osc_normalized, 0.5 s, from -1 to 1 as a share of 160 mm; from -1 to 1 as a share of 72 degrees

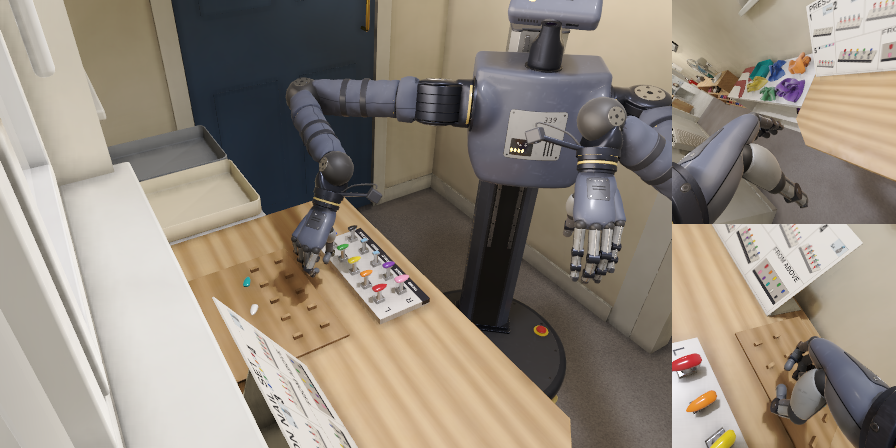R 424 -442 85, -1 1 -100, 94 -34 -1, 13, tips 18 27 107, 17 66 108, 7 44 74, -10 41 66, -22 39 59. L 527 24 277, 0 0 -100, -100 0 0, 96, tips 15 12 123, 21 -106 124, 4 -106 125, -13 -107 122, -28 -104 102. Base. Camera 1306 -228 873, -79 -16 -59, -18 98 -2

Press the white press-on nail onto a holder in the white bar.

[0.245, -0.485, -0.010, -0.004, -0.006, -0.561, 0.73, 0.000, 0.000, 0.000, 0.000, 0.000, 0.000, 0.000, 0.000, 0.000, 0.000, 0.000, 0.000, 0.000, 0.000, 0.000, 0.000, 0.000, 0.000, 0.000, 0.000, 0.000, -1.00, 0.000, 0.000, 0.000, 0.000, 0.000, 0.000, 0.000, 0.000, 0.000, 0.000, 0.000, 0.000, 0.000, 0.000, 0.000, 0.000, 0.000, 0.000]
